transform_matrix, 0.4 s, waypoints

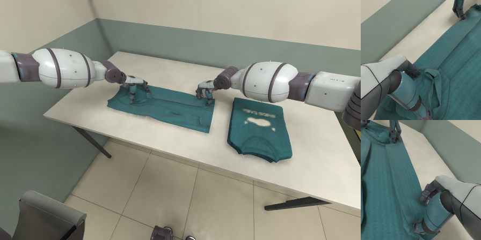R 819 63 825, -2 -2 -100, 66 75 -3, 55, tips 21 21 154, 30 99 155, 6 95 154. L 732 469 828, -3 1 -100, -95 31 4, 119, tips 21 14 152, 30 -128 154, 6 -130 155. Base. Head 17 53. Camera 183 22 1440, 57 18 -80, 30 -96 0
right matrix: -0.752 0.659 -0.021 0.819 0.659 0.752 -0.025 0.063 0.000 -0.032 -0.999 0.825; gripper: 0.055; thumb: 0.021 0.021 0.154; index: 0.030 0.099 0.155; middle: 0.006 0.095 0.154
left matrix: -0.309 -0.950 -0.034 0.732 -0.951 0.309 0.012 0.469 -0.001 0.036 -0.999 0.828; gripper: 0.119; thumb: 0.021 0.014 0.152; index: 0.030 -0.128 0.154; middle: 0.006 -0.130 0.155
base: 0.000 0.000 0.000
head: 0.301 0.929

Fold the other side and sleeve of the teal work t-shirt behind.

right matrix: -0.752 0.659 -0.021 0.816 0.659 0.752 -0.025 0.060 0.000 -0.032 -0.999 0.824; gripper: 0.064; thumb: 0.021 0.015 0.154; index: 0.030 0.098 0.155; middle: 0.006 0.099 0.154
left matrix: -0.309 -0.951 -0.034 0.732 -0.951 0.309 0.012 0.469 -0.001 0.037 -0.999 0.827; index: 0.030 -0.129 0.154; middle: 0.006 -0.130 0.154
